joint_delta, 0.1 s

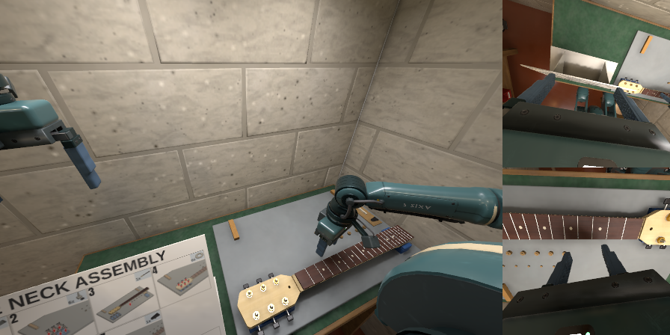R joints 24 88 -40 130 -101 78 28, 306 -354 114, 1 2 -100, -24 97 1, 55. L joints 122 42 -91 99 117 -106 60, 414 184 413, 0 0 -100, 0 -100 0, 110. Torso joints 409. Base. Head -22 32. Camera 112 -33 575, 79 -32 -53, -37 -93 0

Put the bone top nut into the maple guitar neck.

R493541499411550457260500 L500500500499500500500500 B500500500
